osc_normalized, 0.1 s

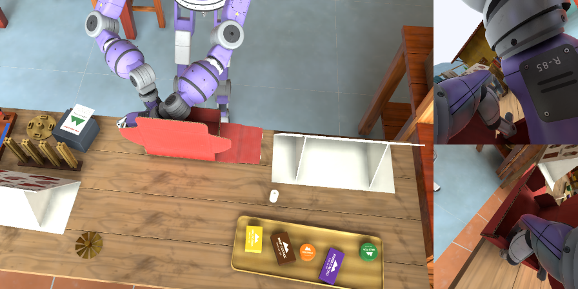R 524 -120 812, 27 -43 -86, 16 90 -40, 0, tips 16 36 122, 17 58 122, 6 45 63, -10 44 56. L 601 -169 870, 18 -35 -92, -7 93 -36, 31, tips 17 -13 107, 16 -76 107, 6 -44 75, -10 -40 66. Base. Camera 1316 214 2142, -48 -6 -88, -10 100 -2

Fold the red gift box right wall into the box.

[0.000, 0.000, 0.000, 0.000, 0.000, 0.000, 1.00, -0.005, -0.015, 0.007, -0.002, 0.015, 0.008, 0.000, 0.000, 0.000, 0.000, 0.000, 0.000, 0.000, 0.000, 0.000, 0.000, 0.000, 0.000, 0.27, 0.000, 0.000, 0.000, 0.000, 0.000, 0.000, 0.000, 0.000, 0.000, 0.000, 0.000, 0.000, 0.000, 0.000, 0.000]
